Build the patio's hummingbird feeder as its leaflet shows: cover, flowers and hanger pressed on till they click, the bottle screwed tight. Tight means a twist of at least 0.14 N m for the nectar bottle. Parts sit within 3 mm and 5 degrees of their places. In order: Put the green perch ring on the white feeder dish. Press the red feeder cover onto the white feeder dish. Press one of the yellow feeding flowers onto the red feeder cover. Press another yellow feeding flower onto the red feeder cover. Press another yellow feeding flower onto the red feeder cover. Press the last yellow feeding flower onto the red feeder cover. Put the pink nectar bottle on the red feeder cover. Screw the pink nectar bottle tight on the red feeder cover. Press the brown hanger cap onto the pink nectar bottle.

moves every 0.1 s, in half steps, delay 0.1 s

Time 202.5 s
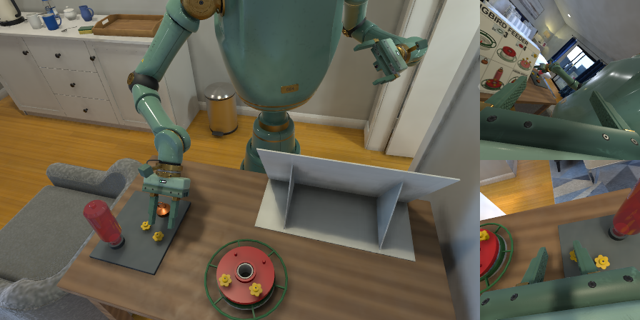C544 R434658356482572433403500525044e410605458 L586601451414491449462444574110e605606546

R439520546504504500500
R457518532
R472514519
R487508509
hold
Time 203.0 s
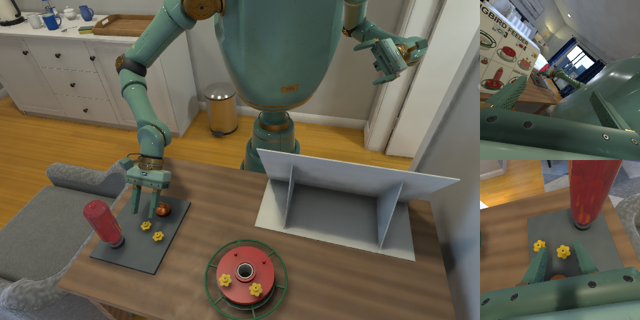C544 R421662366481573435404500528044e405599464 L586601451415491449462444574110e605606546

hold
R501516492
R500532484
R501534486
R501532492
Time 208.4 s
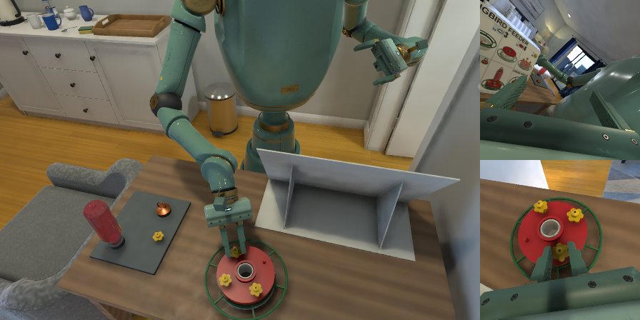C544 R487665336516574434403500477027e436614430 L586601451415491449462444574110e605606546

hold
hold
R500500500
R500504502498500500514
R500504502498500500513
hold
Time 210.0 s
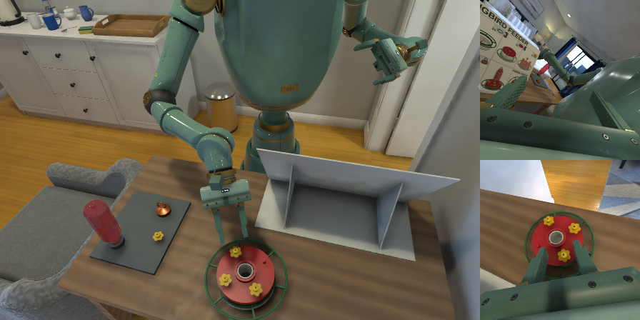C544 R487649338516573434403500477044e432612430 L586601451414491449462444574110e605606546

hold
hold
hold
B498496505
B496490515
B494483525
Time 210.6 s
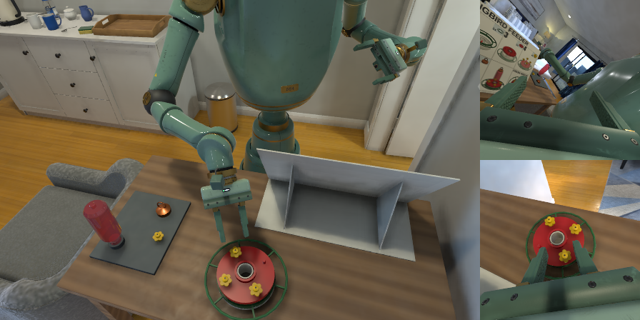C544 R488649337517573434403500475044e432612429 L585601452415491448461444573110e604606547

B492477534
B490471543
B488466550
B486462555
B486460558
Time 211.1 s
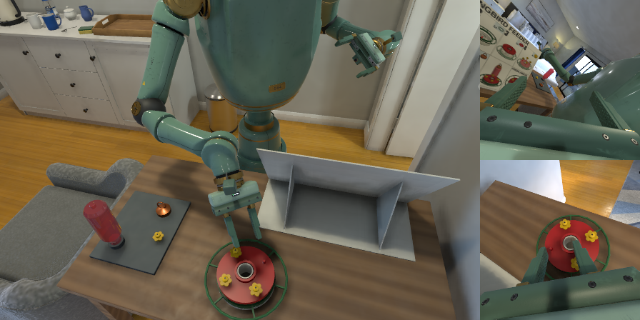C544 R496649335527573437408500460044e427612418 L574601463424491435450444566110e580606559

B486458561
B486458561
B487460558
B487462555
B488466549
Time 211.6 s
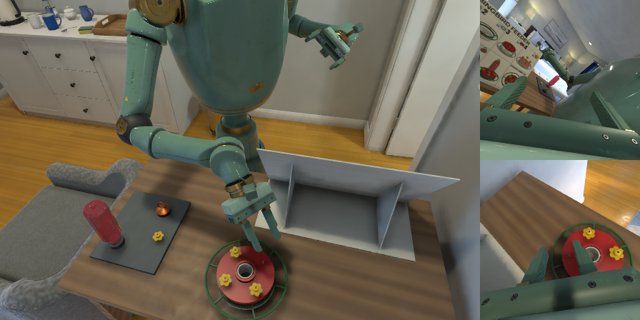C544 R508649333540573445420500441044e422612399 L554601476441491420436444553110e539606571

B490471542
B492478533
B494484524
B496491513
hold
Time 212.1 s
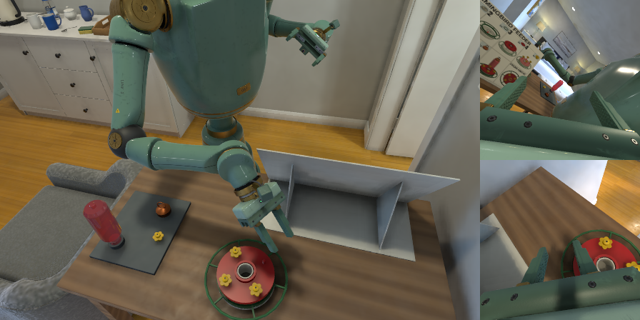C544 R515649334547573451428500431044e421612386 L542601481452491413430444544110e512606573

hold
hold
hold
hold
R473500507500504500500
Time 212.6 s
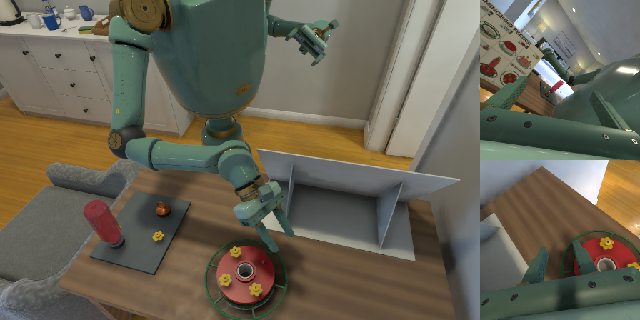C544 R515649334547573451428500430044e421612385 L542601482452491413430444544110e510606573

R444500516500510500500
R419504522500514500500
R403508524502520500500
R401512526502524500500e427498541
R401514526502528502500e433500547
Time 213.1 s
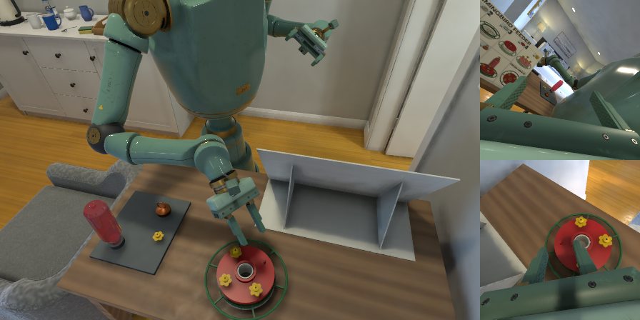C544 R492650340539574445418501443044e402611393 L542601482452491413430444544110e510606573

R399514526502530502500e437496548
R397514526500530502500e439492550
R397516526500532502500e440490552
R397516526502532500500e446486555
R397516526502530500500
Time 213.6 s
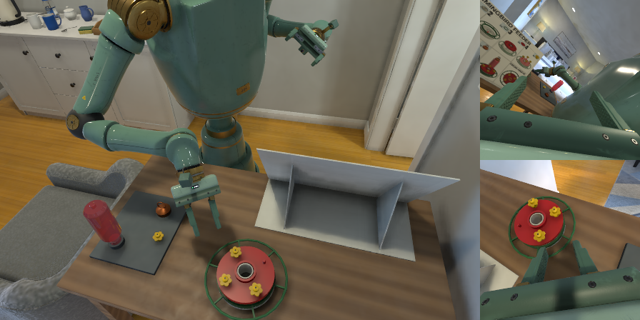C544 R467654346523575438406500465044e388609403 L542601482452491413430444544110e510606573

R395516527502530502500
R399518528502528502500
R405522526502524502500
R415524523500518502500e464476553
R430524521500514500500
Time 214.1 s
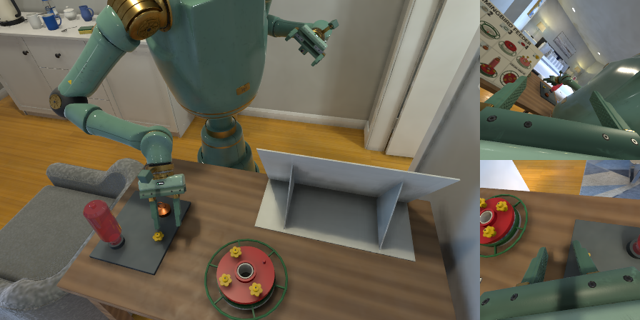C544 R438659354506576435400500491044e372600421 L542601482452491413430444544110e510606573

R450518515
R469512509
R483506504
hold
hold
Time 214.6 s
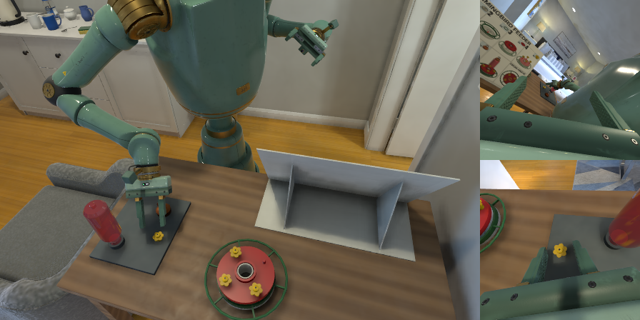C544 R430662357504576435400501494044e368596425 L542601482452491413430444544110e510606573

hold
R505516490
R510532483
R510536483
R507534491
R502530498
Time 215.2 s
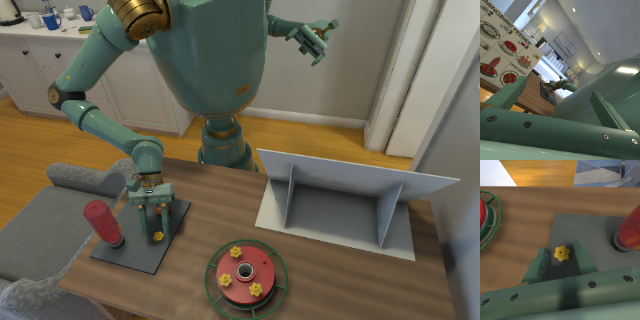C544 R432669353504576435400500494044e372601422 L542601482452491413430444544110e510606573

R500524500
R500514500
hold
R500500502
R500500502500500500477
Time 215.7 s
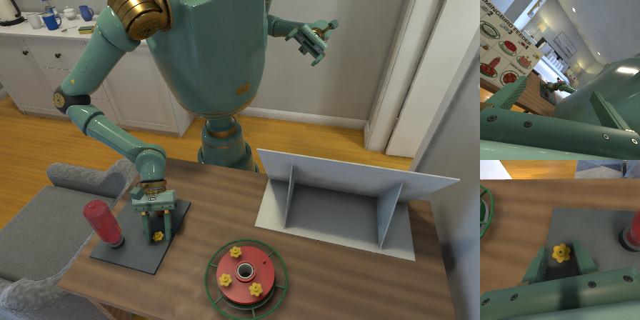C544 R432674353504576435400500494044e373602423 L542601482452491413430444544110e510606573

hold
hold
hold
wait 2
R500472500
R500442498500498500500
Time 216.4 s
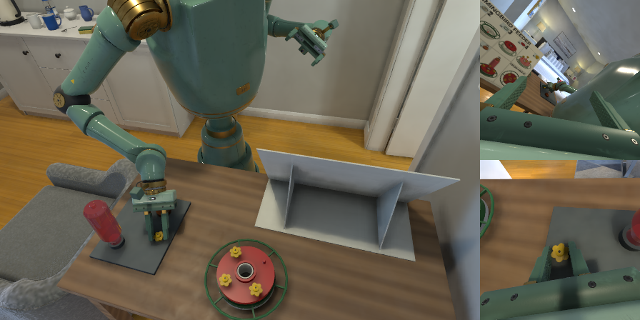C544 R432673354504576435400500494029e372601423 L542601482452491413430444544110e510606573

R502424496500490500500
R513416495500480502500
R535428490500474502500
R558448482500472500500e502474444
R575470475500470500500e517490435
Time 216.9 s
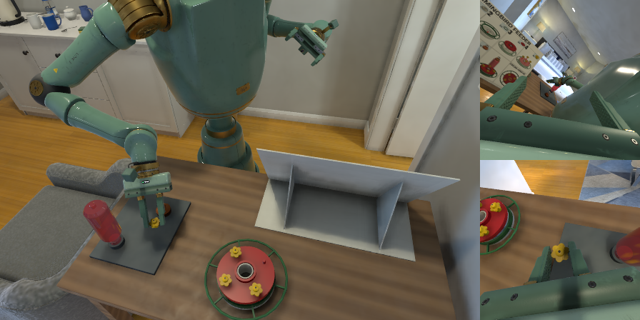C544 R436654352512576436402500481029e366590415 L542601482452491413430444544110e510606573

R583484474500466500500e525492428
R581492474500464498500
R579496476500464498500
R575498477500466500500
R575498477500466500500
